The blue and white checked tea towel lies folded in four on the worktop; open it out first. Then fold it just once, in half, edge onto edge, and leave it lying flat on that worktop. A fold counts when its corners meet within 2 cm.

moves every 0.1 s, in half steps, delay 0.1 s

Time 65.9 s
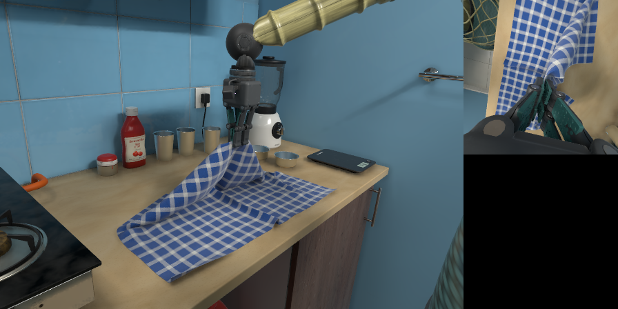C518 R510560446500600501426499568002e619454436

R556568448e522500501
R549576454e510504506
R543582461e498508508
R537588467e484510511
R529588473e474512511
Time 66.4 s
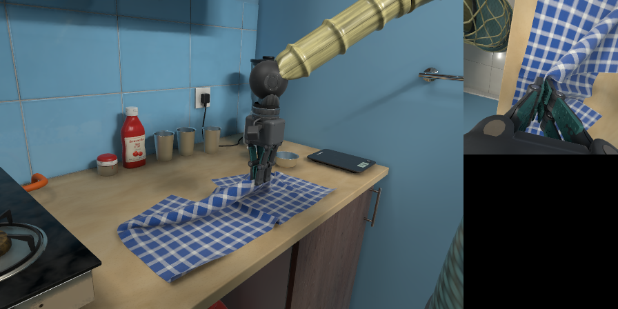C518 R525583433500600500426500568002e622455437

R519572481e472512509
R514550488e478508507
R508524494502500500500e488504504
Re496502502
R500500498
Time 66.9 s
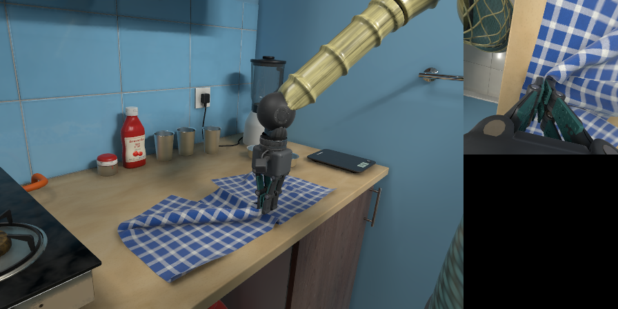C518 R528595430500600500426500568002e618457438

hold
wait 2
R500508500
R500518498
R500522498
R502520498498500500519
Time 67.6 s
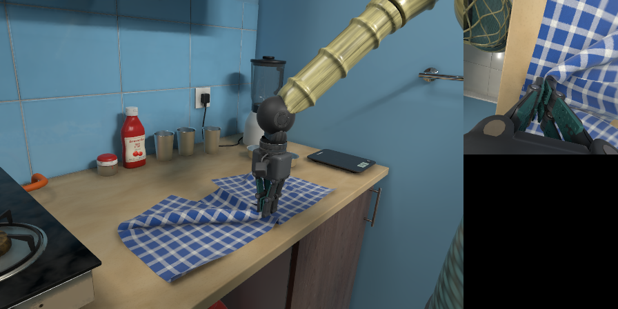C518 R528598429500600500426500568002e615457439

R502512498
hold
hold
hold
hold
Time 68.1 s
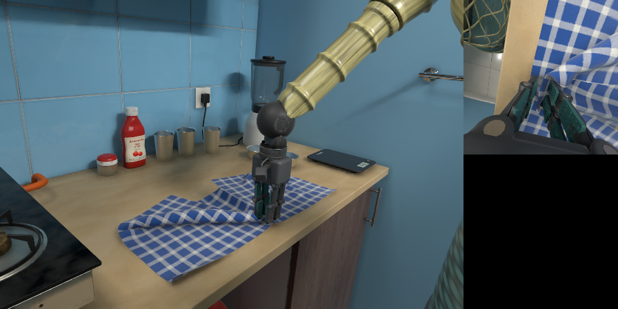C518 R528599429500600499426500568021e615458440

hold
R500474498
R502446496
R502420500
R498412508500502500503e555480482
R493438516500516500503e532486485
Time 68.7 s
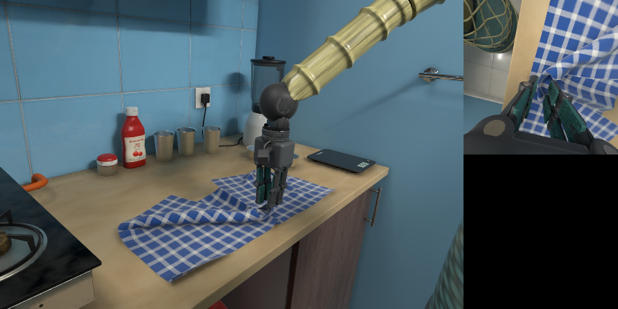C518 R529587429500600500426500568021e621455437

R487474522500530500500e500488488
R481496531500536498500e478490491
R479502535500538498500e472494493
R479506539500538500500
R477508539500536500503
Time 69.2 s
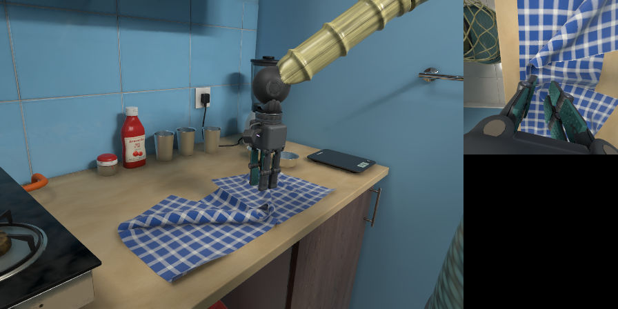C518 R525581437500600500449500586024e622452434

R475508539500536500500
R475508539502538500500
R477508539502538502500
R477506539502536502503
R477506541500536500500
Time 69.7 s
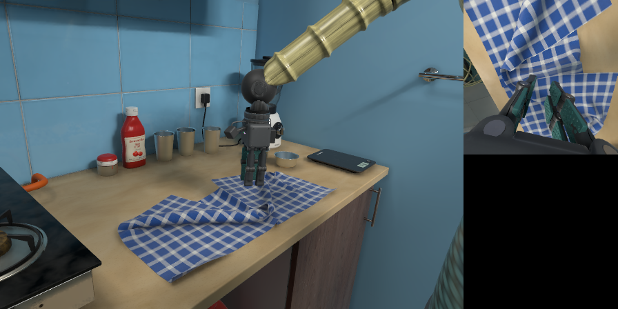C518 R518584449500600500485500599030e611451432

R475508541500536500500e468506503
R477510539500536500500e468508503
R477508539500538500503e468506499
R477506539502538500500
R475506539502536500500
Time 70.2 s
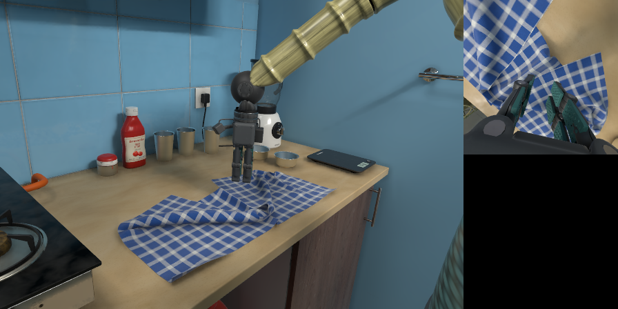C518 R512586460500600500520500598033e602453432

R477508539502536502500
R477510539500536502503
R477508539500536500500
R477506541500536500500
R477508539502536500500
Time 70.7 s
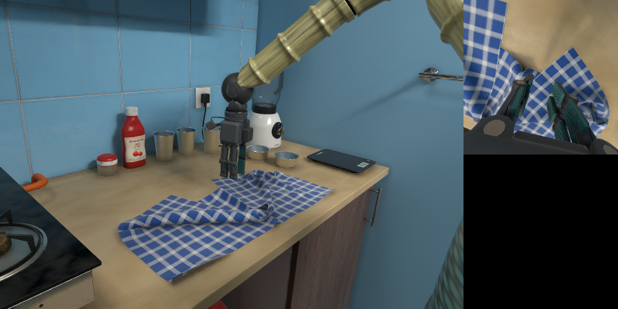C518 R506588470500600500549500587036e594455432

R477508539502538500500e466514501
R475508539500538500500
R477508541500536502504
R477508541502536502500
R477506537502536500500
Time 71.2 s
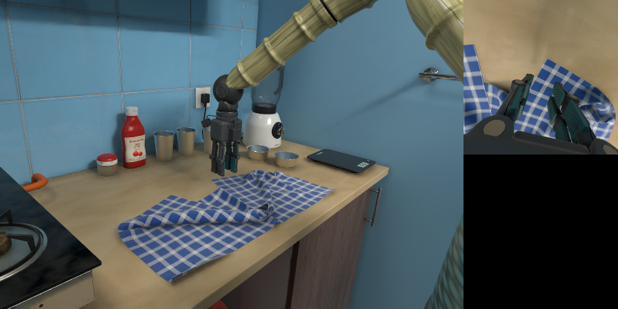C518 R500591481500600500576500565041e584460433

R481504529500528500500
R489504520500518500500
R494502510502510500500
hold
hold
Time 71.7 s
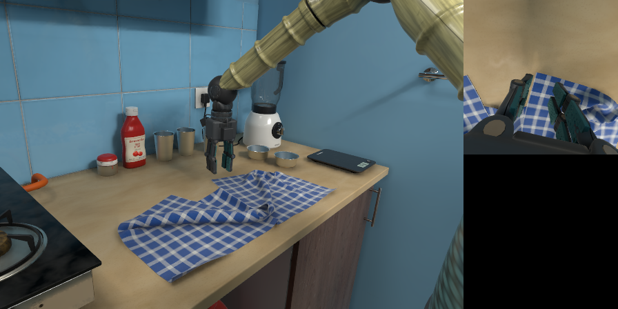C518 R496592487500600501587500549040e577463432

hold
R502522500498500500500
R500542498
R498548498
R498536498
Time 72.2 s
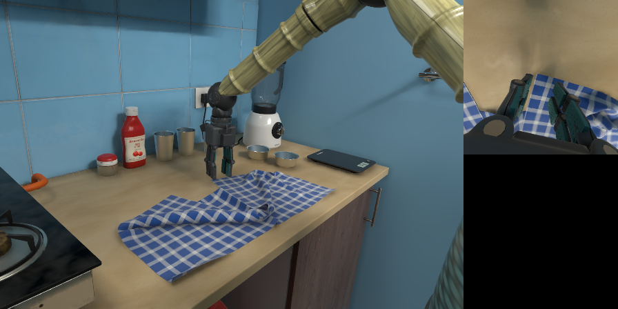C518 R496598487500600500587500549040e576465434

R500518498
R502506498
hold
hold
hold
R498502500
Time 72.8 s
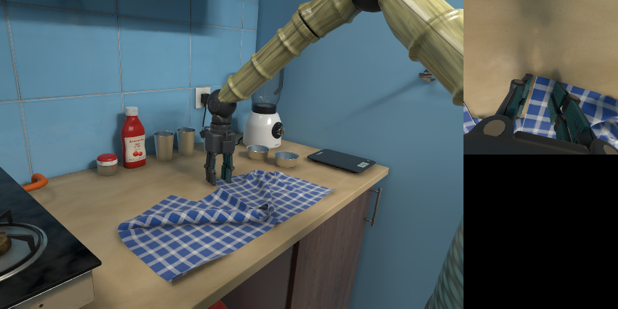C518 R496601487500600500587500549040e574467435

R498504500
R500504500
R500506500
hold
R502506500498500500491
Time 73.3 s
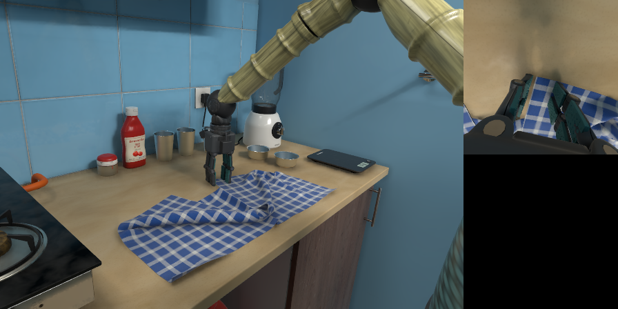C518 R496602487500600500587500549041e573468435

R504504502
R508504504500500502482
R508506504
R508506504498500500492
R510506506
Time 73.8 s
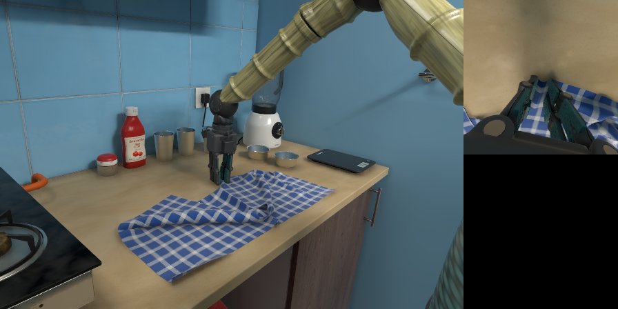C518 R498602487500600500587500549019e575467435

R510504506500500500493
R512506506500500500493
R512504506500500500495
R510504504
hold
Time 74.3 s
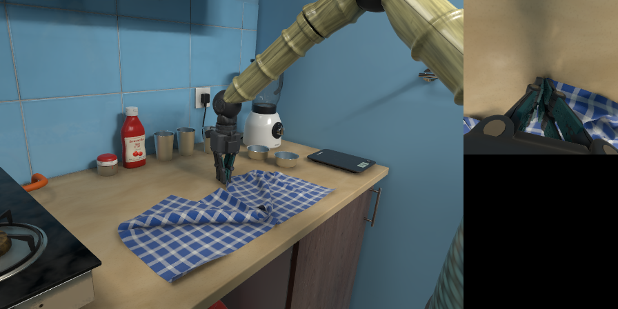C518 R501602489500600500587500549002e577467436

hold
hold
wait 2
R506480500498508500500
R516460499498518500500
R528434497500524500500
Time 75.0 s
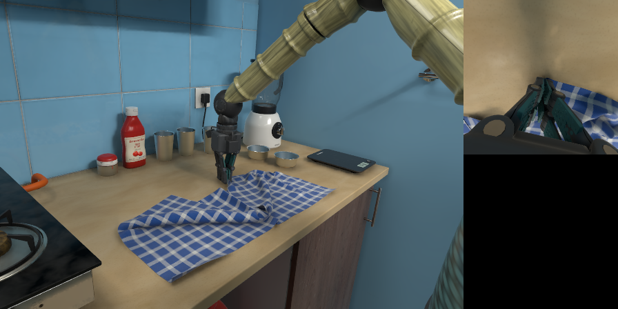C518 R501601489500600500588500547002e578466436

R540420495500530498500
R550416494500532498500
R562422494500532498500
R570430494498532498500e555446462
R578438493498532498500e559450464
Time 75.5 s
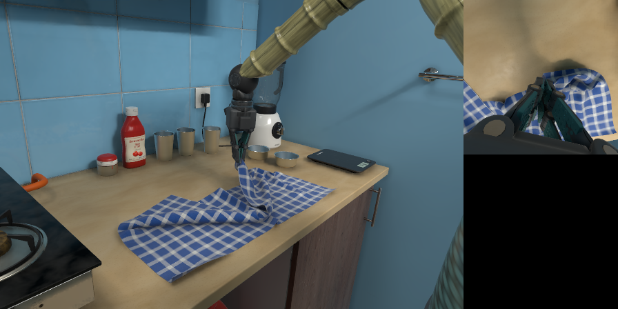C518 R513581488500600500598500522002e587452425

R586448493500534498500e557454462
R590458493500534498500e553458460
R594472491500532498500
R598484491498532498500
R598500493498534498500
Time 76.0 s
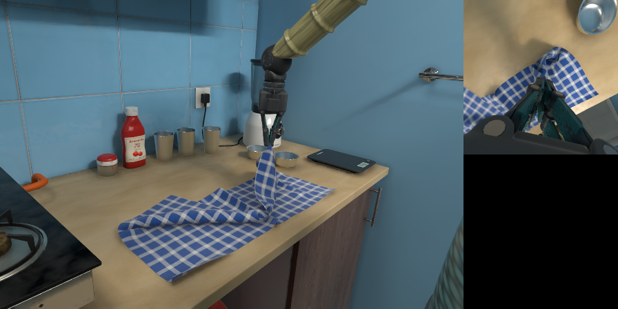C518 R538568486500600500599500489002e605438414

R598512493500534498500
R594528493500534498500
R588540493500534498500
R578554493500534498500
R570564494500534498500e500508514
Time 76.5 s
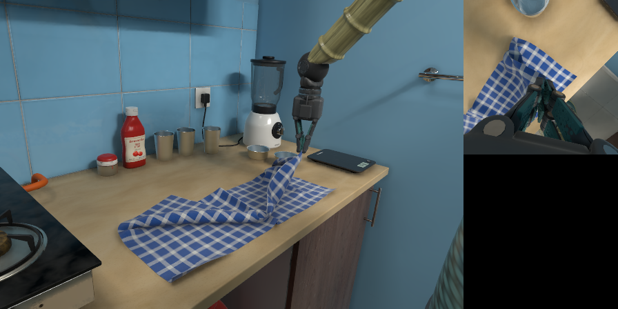C518 R564575484500600499591500458002e611435410

R558574494500536500500
R546576495500534500500
R532564497500526498500
R518544497502518498500
R508522498502510500500
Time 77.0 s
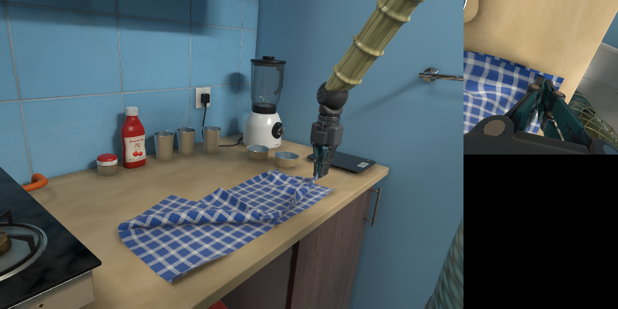C518 R576593483500600499575499434002e607440417

hold
hold
hold
hold
R500508500
R500516500
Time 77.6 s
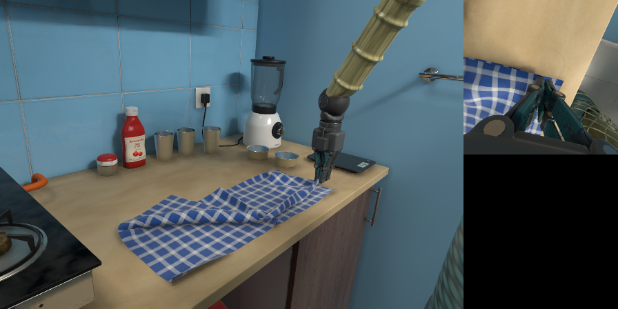C518 R577595483500600500574500432002e607440417

R500520500
R502518498500500500519
hold
hold
hold
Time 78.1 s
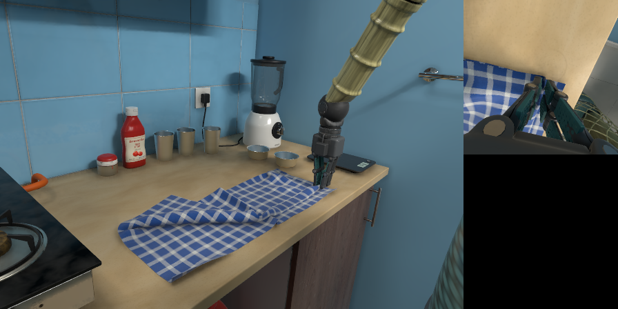C518 R577599483500600500574500432022e606442420

R500500498
R506500494
R514498488
R519498481
R525496475
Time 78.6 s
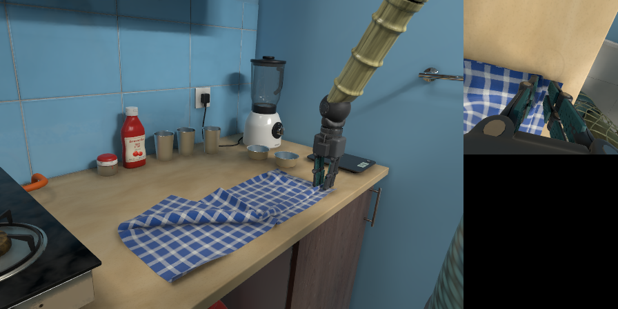C518 R579599481500600500574500432021e606442419

R529486473
R527472475
R517460483e525476467
R510458490e521478469
R504472496e509486480
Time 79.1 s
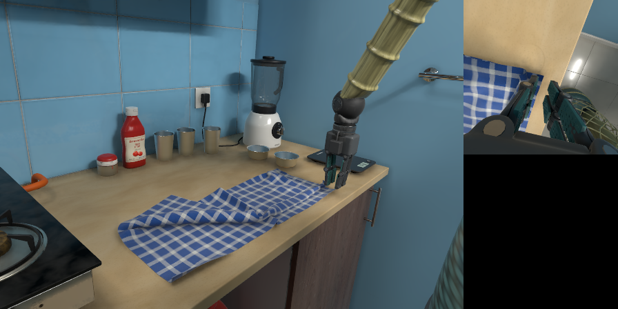C518 R585594475500600500574500432021e612436413

Re502496494
hold
hold
R484480495500500500504
R466460491500498500509
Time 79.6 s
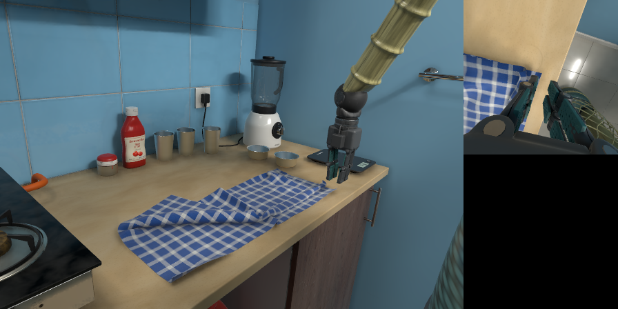C518 R586590475500600500574500432021e613435410

R446448486500494500500
R431452484500488500500
R423474484500476500500e480496487
R421496485500468500500e482506507
R422508487500464500500e481512517
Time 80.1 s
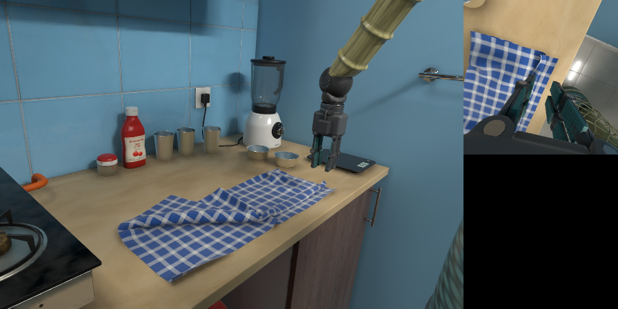C518 R571580472500600500580500440030e609431403

R422510487500462500503
R421510485500462500500
R421508485500464502500
R421508485500464502500
R421508485500462502500
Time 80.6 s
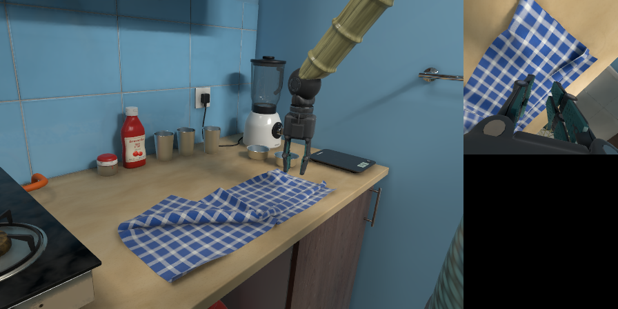C518 R547583468501600500597499474033e599435408

R420508487500462502500
R422510487500464500503e475522527
R422510487500464500503e473524525
R421510485500464502500
R421508485500462502500
